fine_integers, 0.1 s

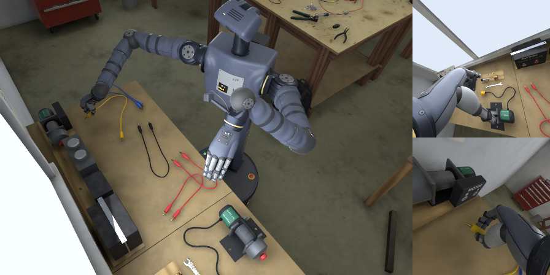R 425 -628 83, 7 0 -100, -4 -100 -1, 11, tips 15 35 124, 24 61 125, 6 61 125, -10 43 56, -22 42 51. L 587 170 461, 0 0 -100, -100 0 0, 96, tips 15 12 123, 21 -106 124, 4 -106 125, -13 -107 122, -28 -104 102. Base. Camera 1071 362 1248, -55 -27 -79, -49 87 5
42508,-62805,8300,-31354,602,-1046,1086,1504,3539,12354,2355,6120,12480,578,6130,12459,-1033,4275,5621,-2189,4170,5093,58684,17017,46114,22215,-22206,0,9600,1502,1199,12308,2111,-10565,12424,401,-10618,12530,-1255,-10691,12154,-2815,-10436,10223,0,0,0

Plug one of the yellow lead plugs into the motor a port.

41371,-66202,7977,-31388,2521,-909,0,1702,5247,11747,2222,5296,12192,578,5231,12059,-1072,4227,5579,-2149,4170,5094,58662,17032,46129,22220,-22212,6,9600,1501,1196,12309,2111,-10564,12424,401,-10617,12530,-1256,-10692,12153,-2815,-10435,10223,-15,0,-2
